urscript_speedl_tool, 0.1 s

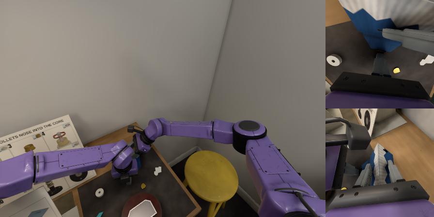R -165 612 395, -70 69 -19, -27 -1 96, 47. L -150 657 296, 0 100 0, 98 0 21, 0. Base. Camera 669, 0 64 77, 100 0 0

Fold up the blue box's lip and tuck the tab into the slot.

speedl(in_tool([0.000, 0.000, 0.000, 0.00, 0.00, 0.00]), a=5) # right
rq_move(130) # right
speedl(in_tool([0.040, 0.002, 0.006, 0.00, 0.00, 0.03]), a=5) # left
rq_move(254) # left
set_base([0.000, 0.000, 0.00])
